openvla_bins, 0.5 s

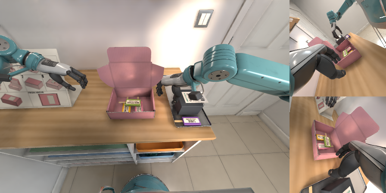R 97 4 426, 0 67 74, -71 -52 47, 56, tips 15 11 124, 21 82 125, 4 82 125. L -299 -43 433, 26 63 73, -96 25 12, 36, tips 15 -21 124, 21 -72 125, 4 -73 125. Base. Camera 452, 0 -67 -74

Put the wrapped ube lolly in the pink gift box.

185 154 122 129 58 50 149 128 128 128 128 128 128 128 128 128 128 128 128 128 128 128 97 128 128 128 128 128 128 128 128 128 128 128 128
